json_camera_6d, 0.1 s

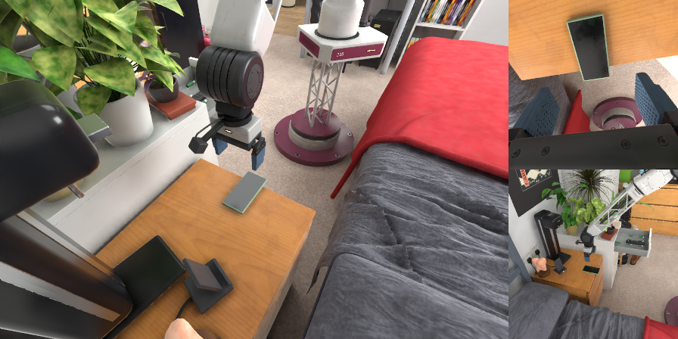R -36 -37 541, 3 68 74, -85 -37 37, 94. Camera 527, -2 -68 -74
{"arm": {"position": [-0.036, -0.037, 0.541], "rotation": [-0.520, 0.638, -0.568, -0.853, -0.369, 0.368], "gripper": 0.094}}

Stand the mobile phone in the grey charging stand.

{"arm": {"position": [-0.037, -0.026, 0.549], "rotation": [-0.527, 0.635, -0.565, -0.850, -0.373, 0.372], "gripper": 0.087}}
